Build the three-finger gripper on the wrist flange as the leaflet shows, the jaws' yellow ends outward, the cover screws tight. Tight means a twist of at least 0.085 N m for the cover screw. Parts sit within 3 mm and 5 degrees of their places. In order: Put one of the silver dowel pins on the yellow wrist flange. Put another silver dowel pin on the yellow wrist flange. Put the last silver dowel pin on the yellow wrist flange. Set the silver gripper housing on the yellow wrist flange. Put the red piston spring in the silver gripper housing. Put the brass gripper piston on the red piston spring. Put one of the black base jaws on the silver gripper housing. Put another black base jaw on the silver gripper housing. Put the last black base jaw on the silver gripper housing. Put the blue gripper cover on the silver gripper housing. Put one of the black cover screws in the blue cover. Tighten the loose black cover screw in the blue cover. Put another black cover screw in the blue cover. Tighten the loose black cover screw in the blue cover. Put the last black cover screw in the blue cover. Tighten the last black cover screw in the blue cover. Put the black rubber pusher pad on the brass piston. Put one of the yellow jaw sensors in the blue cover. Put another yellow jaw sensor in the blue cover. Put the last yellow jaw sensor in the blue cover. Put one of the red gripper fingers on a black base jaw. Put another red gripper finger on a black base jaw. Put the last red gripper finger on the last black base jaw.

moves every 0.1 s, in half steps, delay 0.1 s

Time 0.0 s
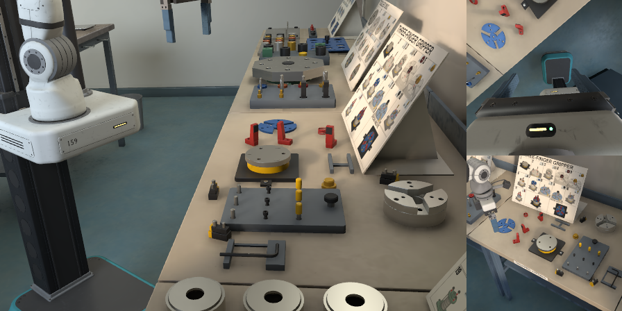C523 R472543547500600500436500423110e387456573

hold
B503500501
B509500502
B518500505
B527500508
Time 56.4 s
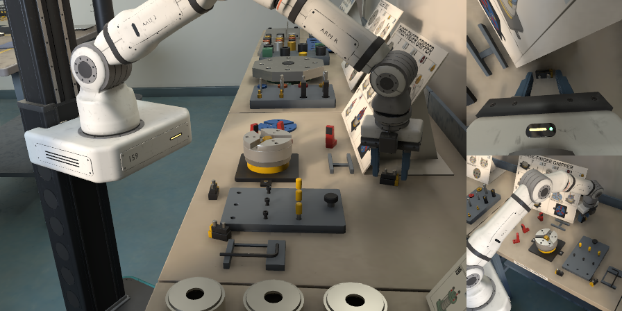C523 R576610484511597520590499457046e496506507

hold
hold
hold
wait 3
R500484502500498500500
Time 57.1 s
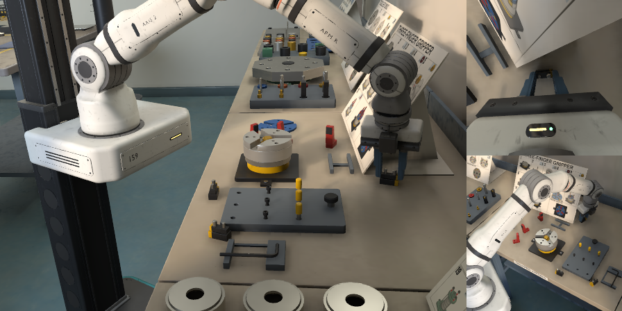C523 R576610484511597520590499457033e496506507

R496464502500496500500
R486436506498492500500
R472418511498490500500
R453416521496488500500
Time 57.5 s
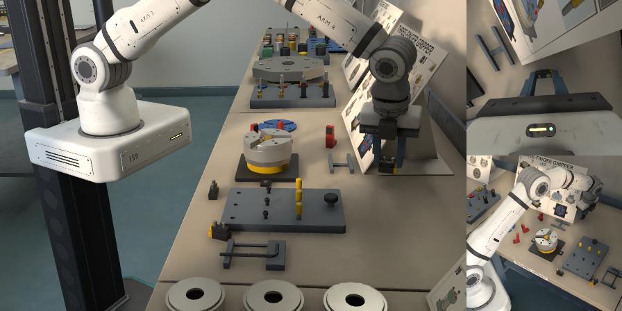C523 R574601485510598520592499460033e494502508

R433426530496488502500
R419440539496486502500
R413452541498486502500
R407466543498486502500
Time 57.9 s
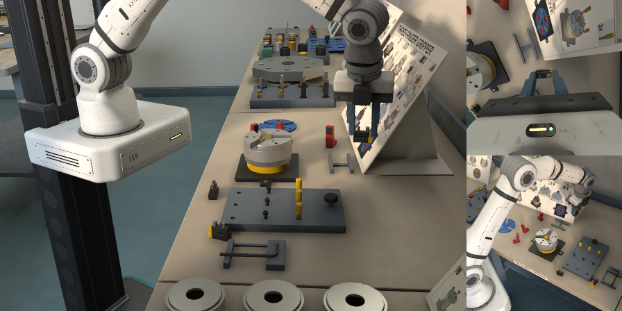C523 R563588491508598518595498468033e483485514

R405476543496486502500
R407486543496488502500
R415490541498490502500
R429496532498490502500
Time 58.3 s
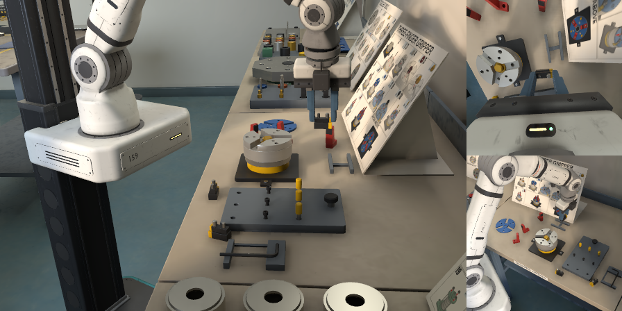C523 R541582500506599516597498478033e469472521

R445498526498492502500
R451502524498494502500
R453506523498494502500
R455516521498492502500
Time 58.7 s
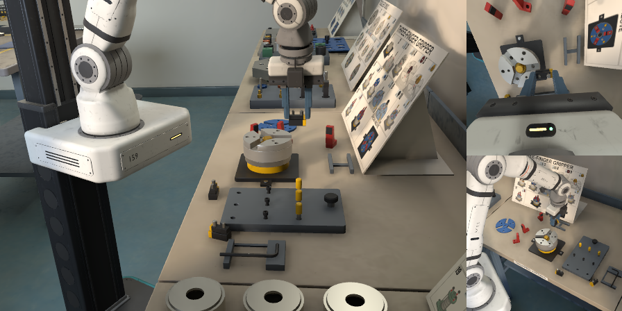C523 R531582505504599514598498483033e460466526

R464526515498492502500
R480530509
R494522502
R500512500
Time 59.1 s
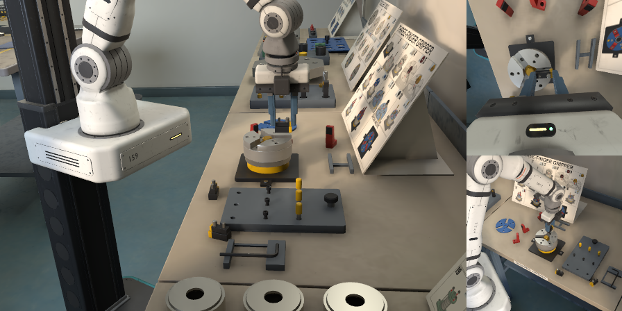C523 R523587509502599513599500487033e458465527

hold
hold
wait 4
R500504500
R500508498498498500500
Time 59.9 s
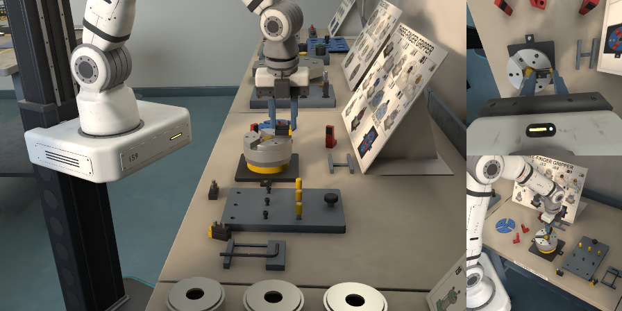C523 R523588509502599513599500487033e459466527

hold
R500502500
R500500502
R500502504
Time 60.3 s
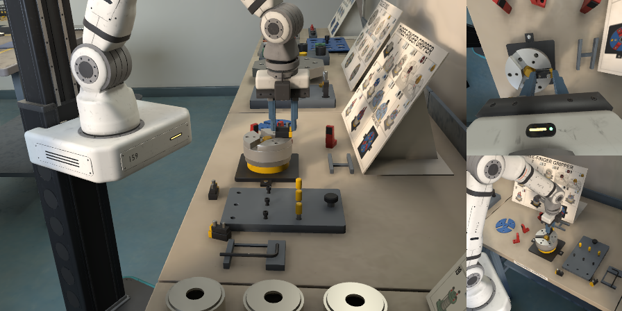C523 R523590509502599513599500488033e460466527

R500504502502500500500
R500506500504500500500
R500508498508500500500
R500508498510500498500
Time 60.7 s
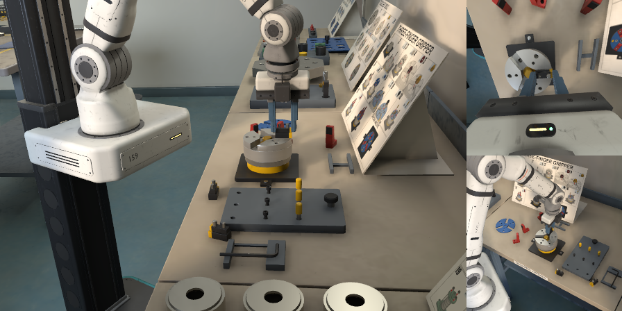C523 R523591509502599514599500488033e461467526

R498508498510500498500
R498508498508500500500
R500508498
R500506498502500500500
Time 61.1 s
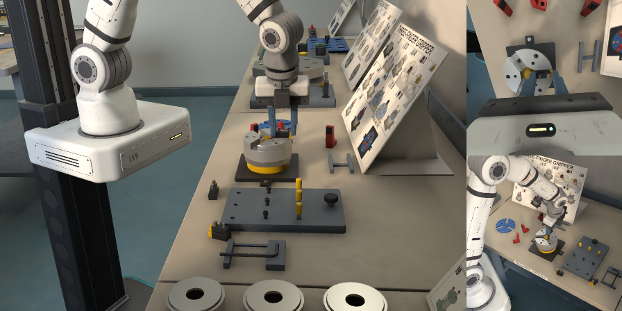C523 R523592509503598520599499488033e462468523

hold
R498502500
hold
hold
R498502500498500500510
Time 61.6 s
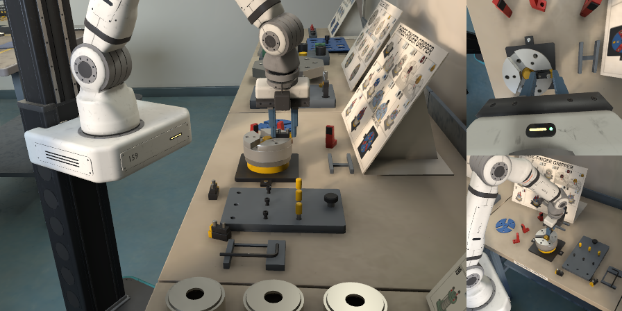C523 R523593508503598522599499488033e463468523

R498502500498500500508
hold
hold
R500500500
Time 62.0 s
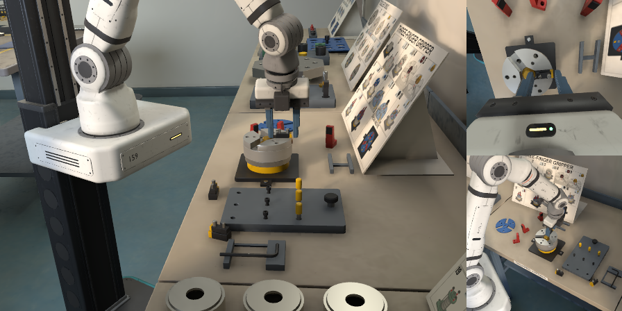C523 R523593508503598521599499488041e463468523

hold
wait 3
R500490500
R500480500
R500468500
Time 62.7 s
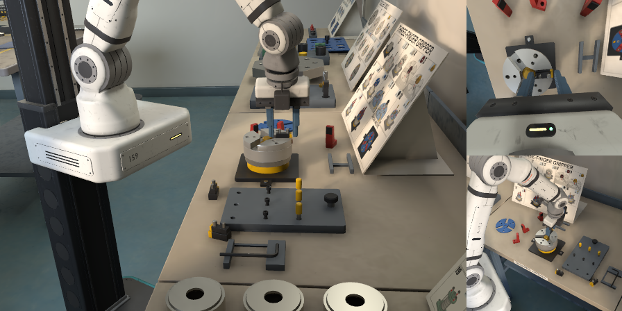C523 R523593508503598521599499488041e462468523

R498462498
R488458490498500500500
R475462483496500502483
R463474475496500502500
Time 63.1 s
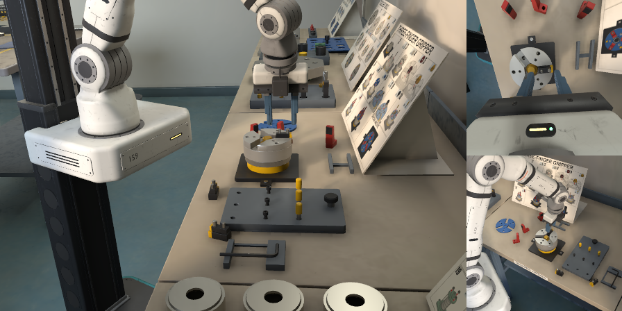C523 R522584507503598520599499488041e457465525

R455488467494498500500
R447498460492498500500
R439502454492498500500
R426508448492500502500
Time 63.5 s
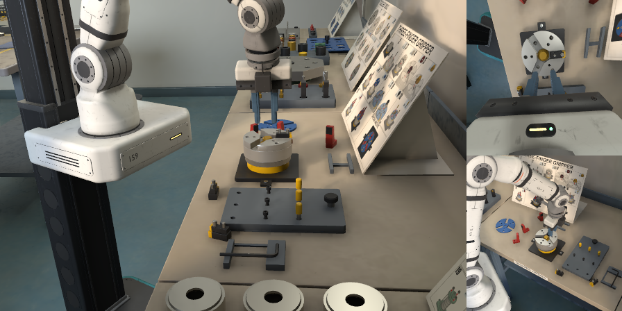C523 R512582500503599515599499489024e450462526

R418514441490500502500
R416524441488498502500
R420534442488498502500
R430550448488498502500
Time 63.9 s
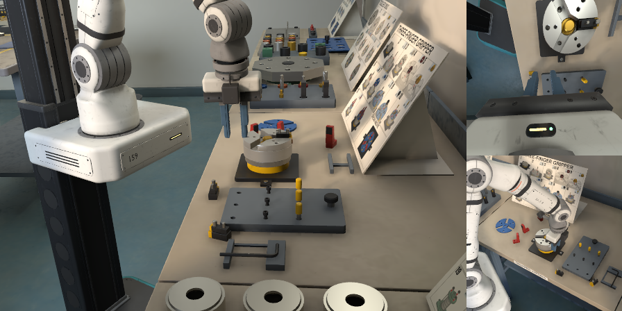C523 R497585489502600510599499489024e443460524

R443564456490500502500
R461566471490500502500
R479560483492498500500
R492542494494498500500
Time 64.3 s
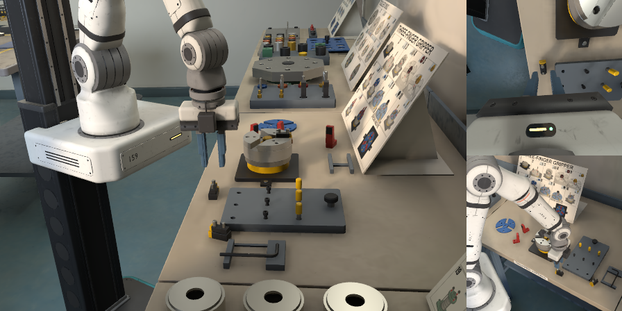C523 R485597480501600503599500490024e445463517

R498526498
R500512500
R500506500
hold
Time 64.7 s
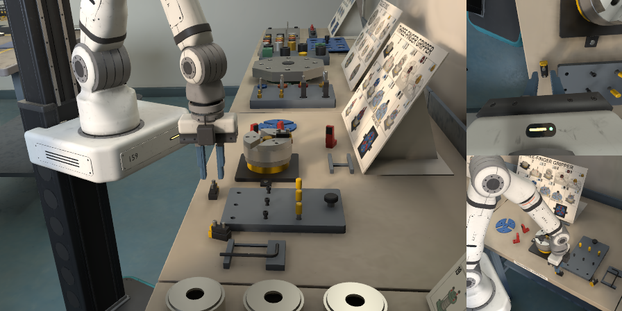C523 R484603479501600500600499491024e448465513

hold
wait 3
R500508500
R498518500
R498526500
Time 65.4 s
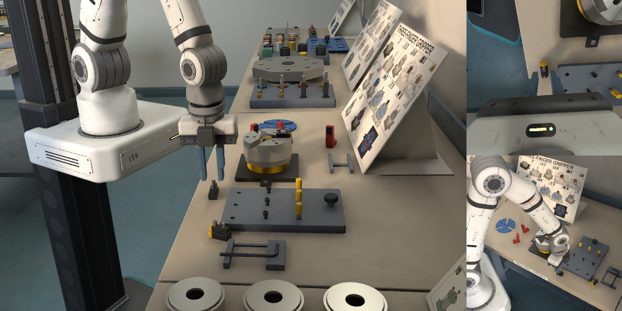C523 R484605479501600500600499491024e449465513

R500524500
R500518500
R500512500
hold
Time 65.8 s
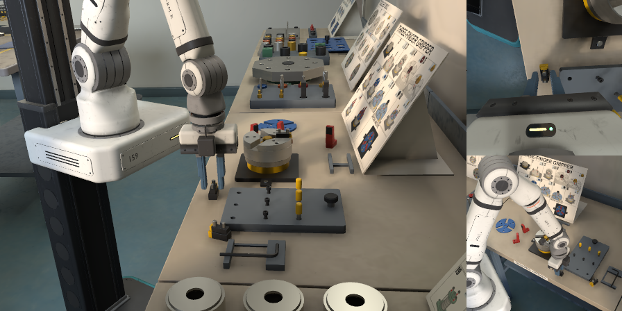C523 R484609479501600500600499491024e452468510

hold
hold
R500500500500500500476
hold
hold
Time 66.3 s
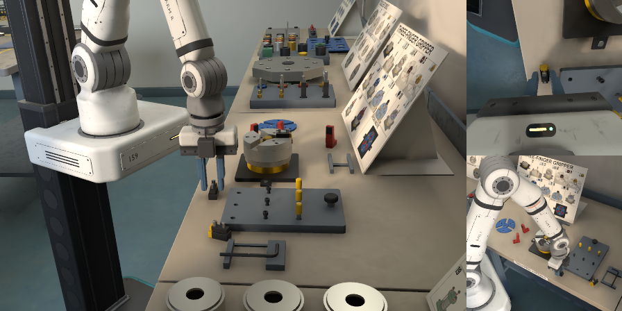C523 R484610479501600500600499491019e453468509

hold
hold
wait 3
R500484500500498500500
R502464504500494500500
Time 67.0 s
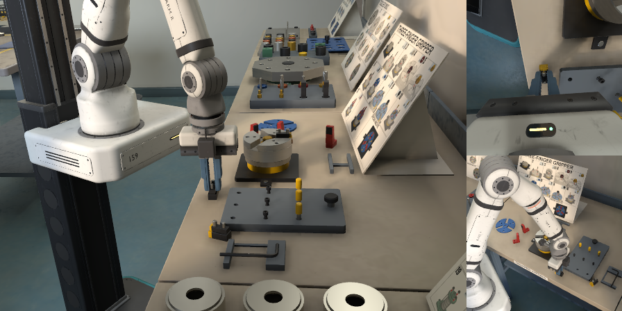C523 R484610479501600500600499491011e453468509

R508436512500488498500
R515416522500482496500
R527412539502478496500
R538422557502476496500
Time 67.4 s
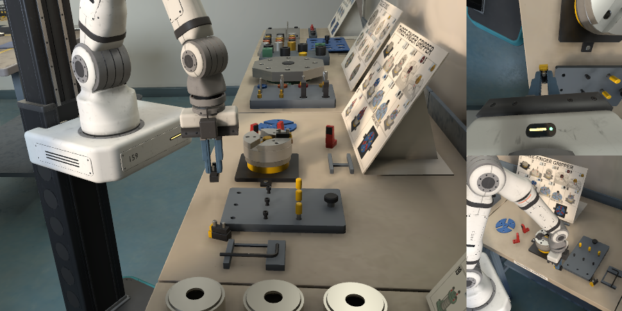C523 R485601481501600500600499497011e445463518

R548440571502476496500
R554456578502476496500
R557470582502476496500
R557482580502478496500
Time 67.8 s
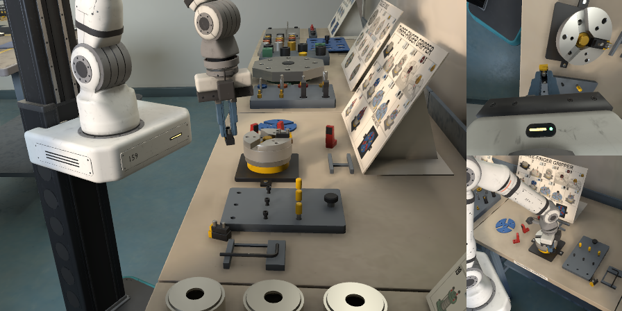C523 R495585495505600501599495516011e438458530

R548490569502482496500
R538496555502486496500
R531500547502488496500
R529506541500488498500
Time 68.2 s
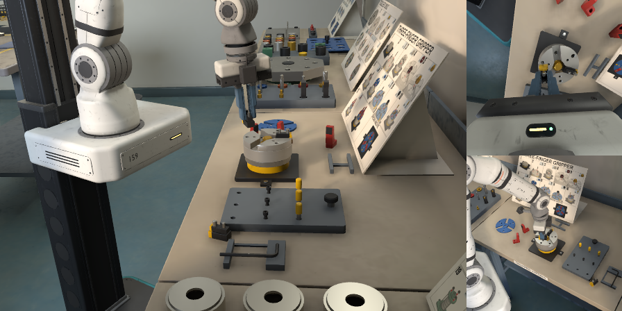C523 R505582510507600502595493530011e439458535

R525518535500488498500
R521530529500490498500
R513530518502494498500
R504522508
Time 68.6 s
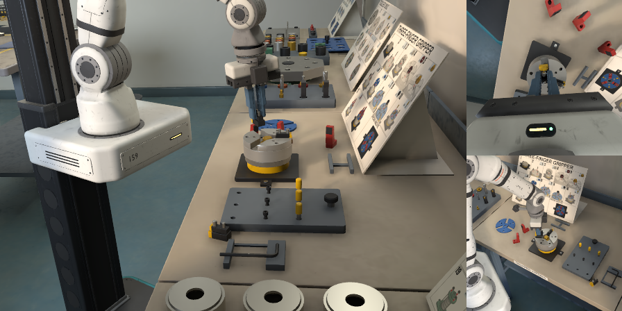C523 R510586517508600503592492537011e444459535

R498512500
hold
hold
hold
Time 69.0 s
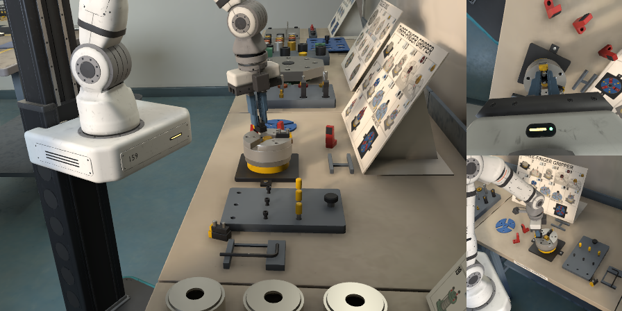C523 R510589518508600504592491538011e447460535

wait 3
R502502500498498500500
R502506500498496500500
R500506500
R498504500
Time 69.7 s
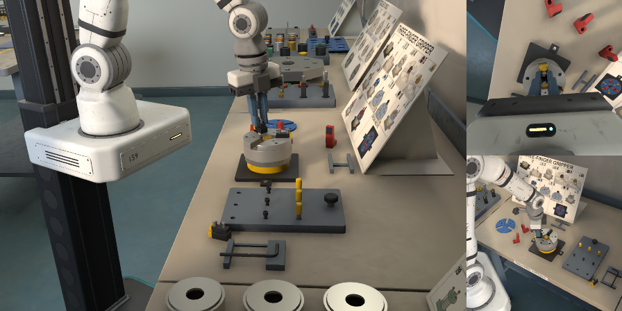C523 R511590518508600503591491540011e448460535

hold
R496500500
R498502498
R500506500498500504500
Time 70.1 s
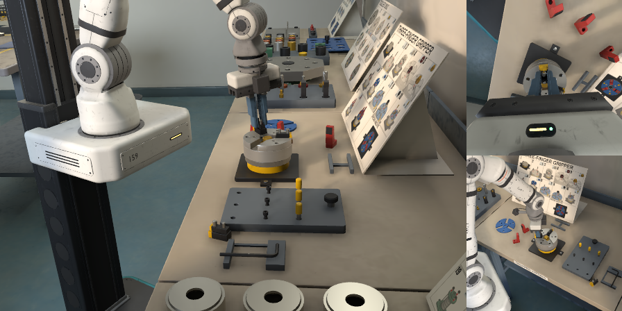C523 R510590518508600503591491540011e448460535

R500510500496500508500
R502510500496500510500
R502508502496500508500
R502508502496500506500
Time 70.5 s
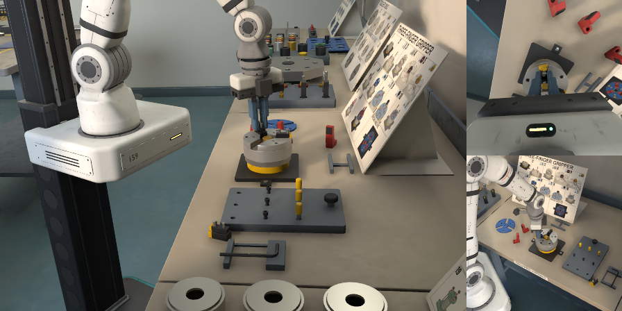C523 R511592518503600501592497540011e451461534

R500508502498500504500
R500506500
hold
hold
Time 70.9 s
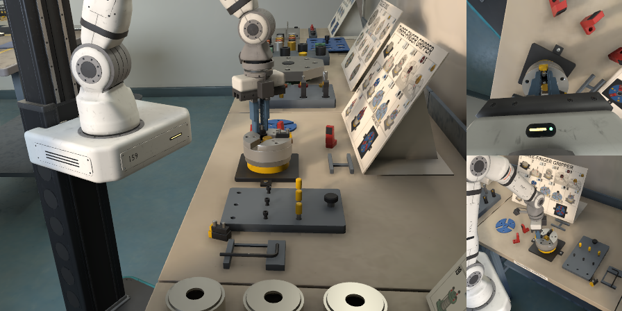C523 R511593518500600500592500540011e454462534

R500502500500500500510
R500502500500500500508
hold
hold
hold
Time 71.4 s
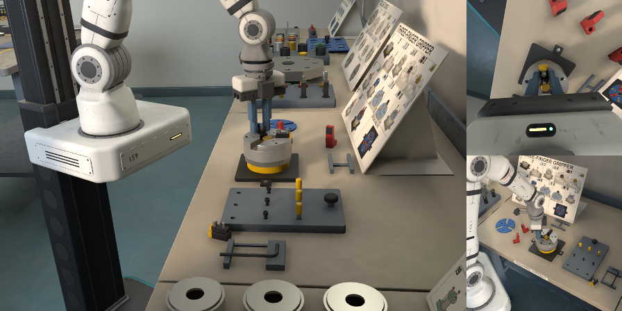C523 R511594518500600500592500540021e454462534

hold
hold
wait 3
R500490500
R500480500
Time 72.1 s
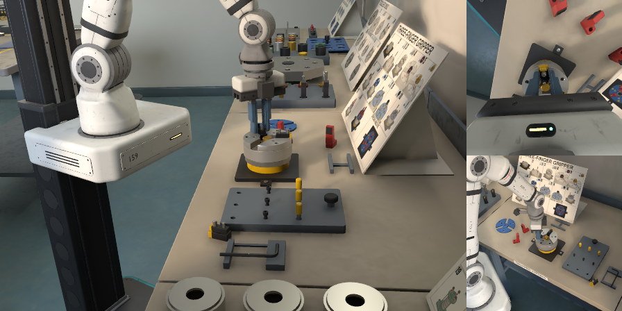C523 R511594518500600500592500540019e454462534

R500468500
R498462498500504500505
R496460484500520500500
R491462466500536500500
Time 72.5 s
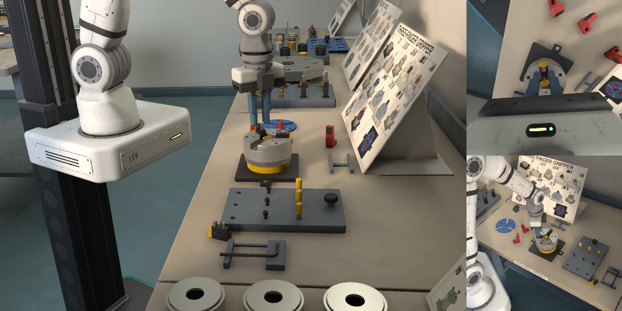C523 R511588518500600500592500539019e449460535

R487474452500544500500
R484486446500544500500
R484496448500540500500
R487498452500538500500
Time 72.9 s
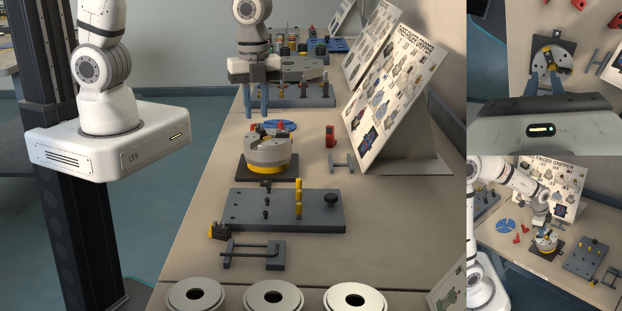C523 R508582509501600500599499511024e444459534

R484500444498544500500
R480500433498554500500
R480500429500554500500
R482500435500550500500
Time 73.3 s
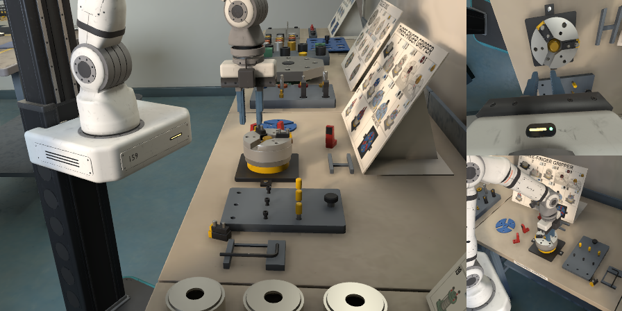C523 R505582499501600499599499484024e444459530

R482500435500552502500
R480500429498556502500
R478504421498560500500
R475506419498562500500
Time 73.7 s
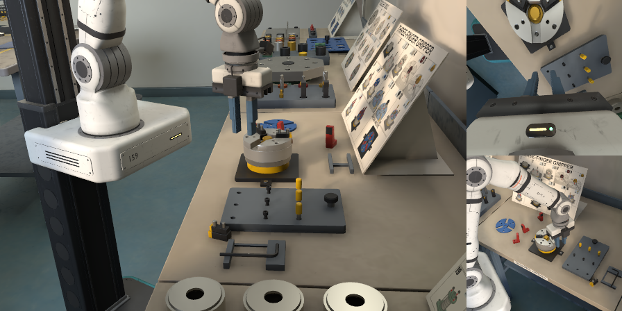C523 R501582483500600500582500443024e444461524

R475508417500564500500
R477510417500564500500
R477514417500566500500
R475518419498566500500
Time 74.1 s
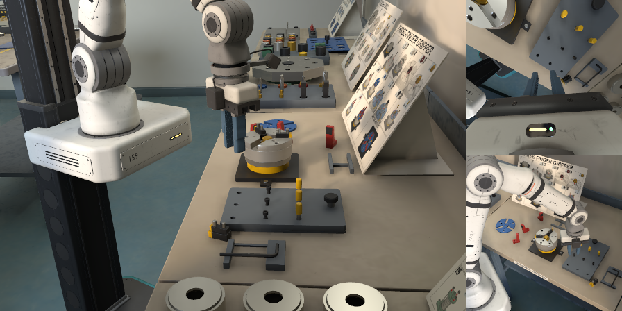C523 R496583467500600500553500415024e446463515

R476526421498564500500
R478534425500564500500
R482546433500564500500
R484554442500562500500
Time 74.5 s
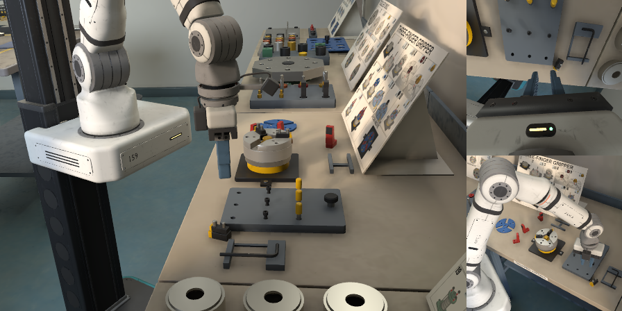C523 R491588450500600500508500400024e448468504

R489554460498554500500
R493550476498542500500
R496538490500528500500
R498524496500518500500
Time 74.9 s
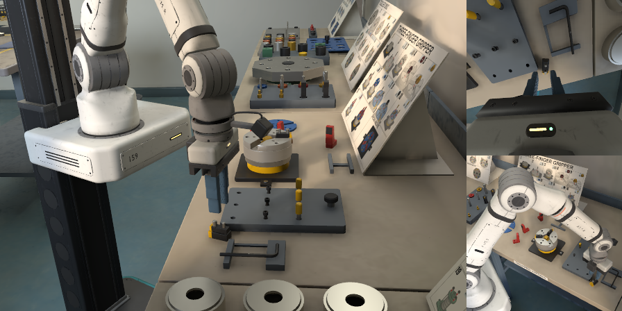C523 R488600439500600500463500407024e451475494

R500510500
R500504502
hold
hold
